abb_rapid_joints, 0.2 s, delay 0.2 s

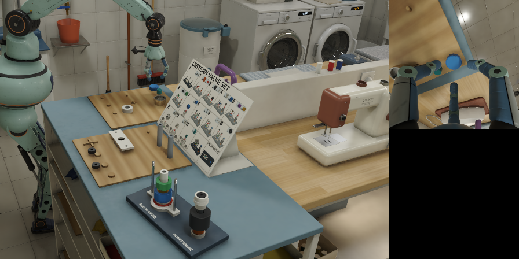R joints 32 43 75 4 57 -72, 509 -318 77, 0 0 -100, 78 63 0, 57, tips 0 -37 146, 32 18 147, -32 18 146. Torso joints 300. Base. Camera -144 -2216 902, 37 80 -48, 92 -39 6
MoveAbsJ [31.6,43.4,74.8,3.9,57.0,-72.3], vmax, fine, tool0;
g_MoveTo 57.4;
Set_thumb [0.0,-36.7,146.2];
Set_index [31.9,18.4,146.6];
Set_middle [-31.8,18.0,146.5];
Set_torso [300.4];
Set_base [0.0,0.0,0.0];

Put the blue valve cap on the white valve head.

MoveAbsJ [31.8,44.0,74.9,4.1,56.0,-73.1], vmax, fine, tool0;
g_MoveTo 57.7;
Set_thumb [0.0,-36.8,146.2];
Set_index [31.3,18.4,146.5];
Set_middle [-31.7,18.0,146.4];
